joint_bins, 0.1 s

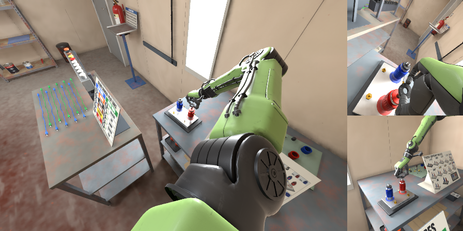R joints -55 95 77 4 107, 378 -614 992, 0 0 -100, 96 -27 0, 16, tips 17 25 107, 18 68 108, 6 45 64, -10 43 57. Torso joints 868. Base. Head -52 50. Camera 98 -62 1618, 39 -51 -77, -79 -61 0

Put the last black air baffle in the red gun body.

128 128 128 128 128 3 128 128 128 128 128 128 128 128 128 128 128 128 128 128 128 128 128 128
